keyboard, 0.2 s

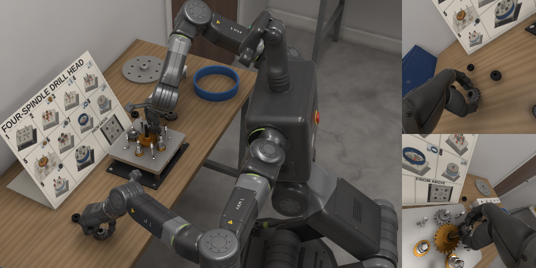R -152 1290 1412, 0 100 0, -31 -1 95, 31, tips 15 24 124, 24 70 125, 6 69 125, -10 40 66, -21 39 59. L -288 1368 1058, 0 100 -1, 96 0 -29, 39, tips 15 -20 124, 24 -74 125, 7 -74 125, -10 -40 66, -21 -39 60. Camera 1391, 0 68 73, 100 0 0

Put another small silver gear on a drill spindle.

L> x10 thumb 0 -2 0 index 0 2 0 middle 0 2 0
